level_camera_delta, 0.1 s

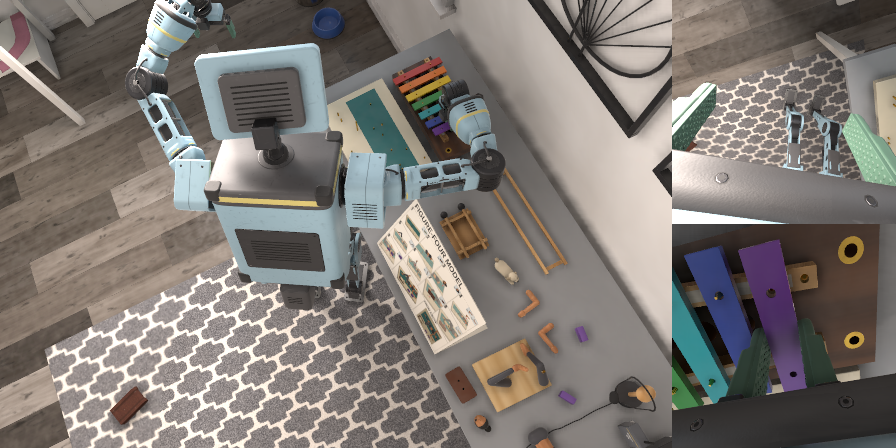R 173 1834 927, 0 100 0, 43 0 -90, 25. L -582 1518 1136, 0 100 0, 100 0 -9, 110. Base. Camera 1926, -12 95 30, 99 12 0

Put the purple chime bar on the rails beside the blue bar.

R501507501500500500490 L500500500 B500500500
